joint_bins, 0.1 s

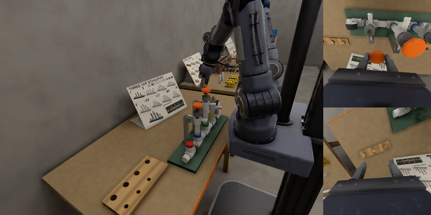R joints -7 19 -27 95 -12 62 3, 442 -360 282, 0 0 -100, 27 96 0, 64. L joints -58 27 -10 111 -25 50 61, 349 -36 290, 24 -1 -97, 4 100 0, 46. Torso joints 597. Base. Camera 19 824 628, 53 -72 -45, -83 -55 -9

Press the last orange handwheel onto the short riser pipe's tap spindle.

128 128 128 128 128 128 128 149 119 132 129 132 126 123 143 84 128 128 128 128
